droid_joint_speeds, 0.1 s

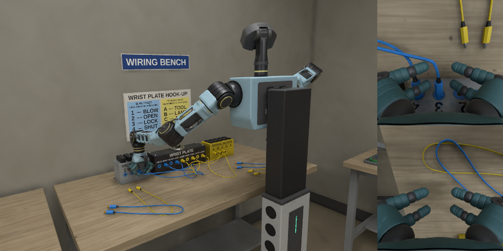R joints -5 112 -43 132 78 -44 -52, 241 -389 114, -8 0 -100, 0 100 0, 34, tips 19 -25 110, 19 25 109, -19 26 110, -19 -25 109. L joints 33 40 -26 58 46 -88 -94, 487 442 41, -10 0 -99, 1 100 0, 34, tips 19 25 109, 19 -25 109, -19 -24 108, -19 25 110. Torso joints 860. Base. Camera -765 962 574, 82 -55 -19, -56 -83 -3

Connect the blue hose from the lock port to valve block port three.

[0.00, 0.00, 0.00, 0.01, -0.01, -0.01, 0.01, 0.69, 0.000, 0.000, 0.000, 0.000, 0.000, 0.000, 0.000, 0.000, 0.000, 0.000, 0.000, 0.000, -0.01, 0.03, 0.01, 0.06, 0.02, -0.05, 0.02, 0.70, 0.000, 0.000, 0.000, 0.000, 0.000, 0.000, 0.000, -0.012, 0.002, 0.000, 0.000, 0.000, 0.000, 0.000, 0.000, 0.00]
